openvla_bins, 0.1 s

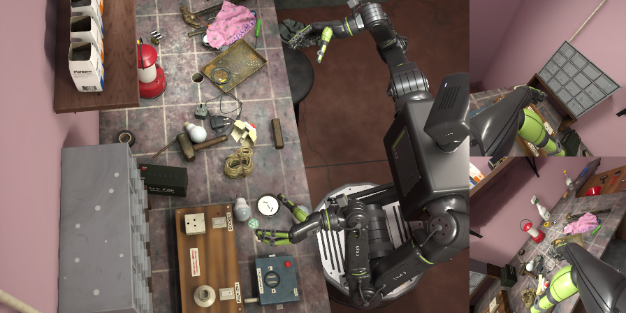R 216 -325 1676, -62 78 4, -64 -53 55, 96, tips 15 -12 123, 21 106 124, 4 106 125, -13 107 122, -28 104 102. L 97 158 1461, -84 -36 40, 51 -79 35, 96, tips 15 12 123, 21 -106 124, 4 -106 125, -13 -107 122, -28 -104 102. Camera 2425, 2 -43 -90

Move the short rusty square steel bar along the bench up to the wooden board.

128 128 128 128 128 128 255 128 128 128 128 128 128 128 128 128 128 128 128 128 128 128 128 128 128 128 128 128 255 128 128 128 128 128 128 128 128 128 128 128 128 128 128 128
